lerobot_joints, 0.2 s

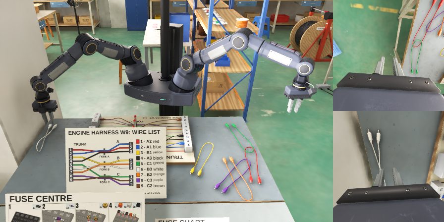R joints 7 60 -41 57 19 61 124, 574 -453 112, 0 -1 -100, -35 94 0, 23. L joints 62 37 -19 48 7 76 -54, 232 759 232, 0 0 -100, 37 -93 0, 23. Torso joints 589. Base. Camera 1440 532 878, -80 -29 -52, -33 94 0
{"right_j1.pos": 7.3, "right_j2.pos": 59.8, "right_j3.pos": -40.6, "right_j4.pos": 57.4, "right_j5.pos": 18.7, "right_j6.pos": 60.9, "right_j7.pos": 124.2, "right_grip.pos": 21, "left_j1.pos": 62.2, "left_j2.pos": 37.2, "left_j3.pos": -18.9, "left_j4.pos": 48.5, "left_j5.pos": 6.7, "left_j6.pos": 76.2, "left_j7.pos": -54.1, "left_grip.pos": 21, "t1.pos": 589.0, "forward.pos": 0.0, "left.pos": 0.0, "turn_left.pos": 0.0}

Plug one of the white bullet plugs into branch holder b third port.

{"right_j1.pos": 7.3, "right_j2.pos": 59.7, "right_j3.pos": -40.6, "right_j4.pos": 57.5, "right_j5.pos": 18.7, "right_j6.pos": 60.8, "right_j7.pos": 124.2, "right_grip.pos": 21, "left_j1.pos": 62.2, "left_j2.pos": 37.1, "left_j3.pos": -18.9, "left_j4.pos": 48.6, "left_j5.pos": 6.7, "left_j6.pos": 76.1, "left_j7.pos": -54.2, "left_grip.pos": 21, "t1.pos": 589.0, "forward.pos": 2.4, "left.pos": 16.9, "turn_left.pos": -5.4}
